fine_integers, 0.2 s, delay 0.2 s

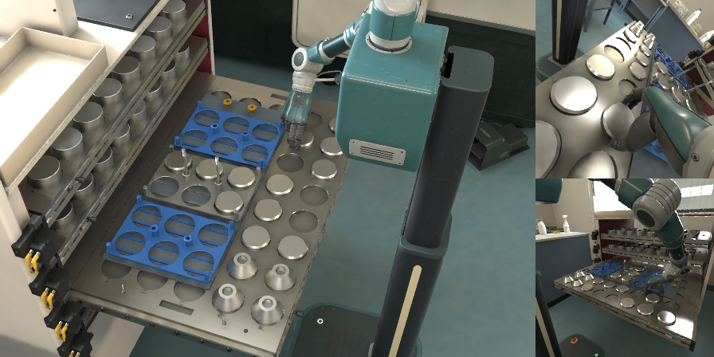R 294 -419 27, 0 1 -100, 3 100 1, 68, tips 15 6 125, 24 90 126, 6 88 125, -10 40 59, -21 40 53. Base. Camera -23 999 1394, 19 -66 -73, -96 -29 1
29444,-41876,2706,-480,-31362,-157,6799,1473,601,12477,2430,8965,12582,632,8835,12531,-967,3991,5864,-2127,4009,5325,0,0,0

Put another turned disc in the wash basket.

31249,-39312,10364,-1454,-31332,-150,5294,1697,4151,11896,2261,7009,12487,626,7181,12308,-970,4092,5738,-2117,4091,5187,1,5,-1
